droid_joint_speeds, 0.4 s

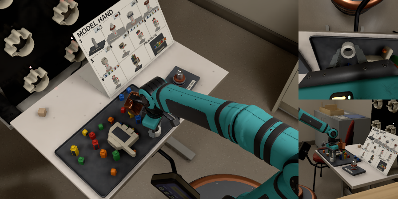R joints 24 -14 136 0 58 -24, 420 -162 32, 0 0 -100, 0 100 0, 41. Camera 155 405 1089, 26 -52 -81, -90 -44 -1

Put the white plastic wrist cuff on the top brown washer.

[0.29, 0.04, -0.25, 0.00, 0.21, -0.30, 0.70]
